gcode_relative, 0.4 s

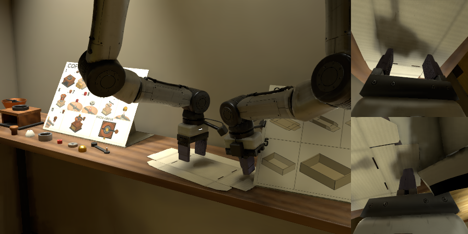R 147 -105 43, -3 -24 -97, -77 -61 18, 0. L 307 18 36, 0 0 -100, -60 80 0, 70. Base. Camera -807 314 440, 95 -20 -24, -20 -98 2

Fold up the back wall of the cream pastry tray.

T1 G91 G1 X-12.6 Y17.2 Z-11.8 A-2.1 B1.9 C11.4 S0.0
T2 G91 G1 X2.1 Y-4.6 Z-17.4 A0.0 B0.0 C-0.7 S70.0
